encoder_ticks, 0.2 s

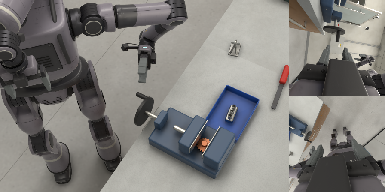R joints 122 -3 -72 71 -62 114 -95, 339 38 444, 0 0 -100, 0 -100 0, 94. L joints 12 83 -125 107 -116 -109 -119, 133 385 81, 94 -32 10, -8 7 99, 42. Torso joints 434. Camera 1112 306 1507, -53 4 -85, 21 97 -9
3438,2019,1234,2855,1337,3344,964,94,2185,2989,622,3263,728,807,697,42,434

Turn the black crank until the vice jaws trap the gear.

done
